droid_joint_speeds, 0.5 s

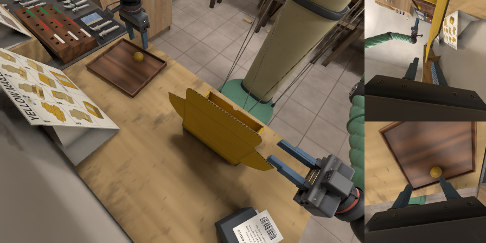R joints 55 54 -75 102 66 -80 40, 723 -321 132, 0 0 -100, 13 -99 0, 72. L joints 17 19 9 87 106 -93 111, 767 308 266, 13 -99 0, 99 13 -8, 34. Torso joints 889. Base. Camera 1007 244 612, -33 -32 -89, -76 65 5

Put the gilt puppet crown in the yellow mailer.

[-0.01, 0.09, 0.01, -0.02, 0.04, 0.04, -0.08, 0.35, 0.00, 0.00, 0.00, 0.00, 0.00, 0.00, 0.00, 0.69, -0.003, 0.000, 0.000, 0.002]
